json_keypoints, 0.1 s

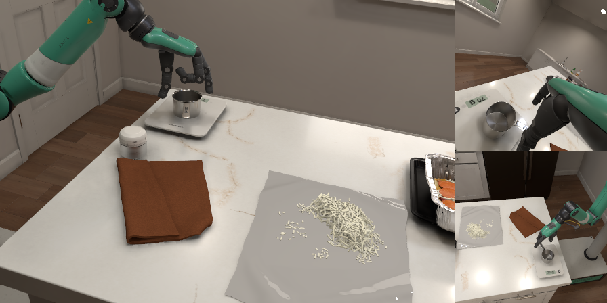R 559 209 118, 15 5 -99, 93 32 16, 65, tips 21 0 154, 21 116 155, 9 54 93. Camera 904 -684 544, -21 82 -53, 96 29 7
{"arm": {"points": [540.9, 202.5, 235.9, 519.7, 194.9, 110.6, 599.1, 222.1, 124.4], "thumb": [21.3, 0.0, 153.6], "index": [21.4, 116.4, 154.9], "middle": [8.7, 54.5, 92.8]}}

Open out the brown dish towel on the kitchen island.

{"arm": {"points": [558.5, 151.3, 231.3, 538.6, 142.7, 106.8, 611.5, 170.6, 118.2], "thumb": [21.5, 1.5, 153.2], "index": [21.4, 105.8, 154.9], "middle": [8.5, 54.4, 92.5]}}
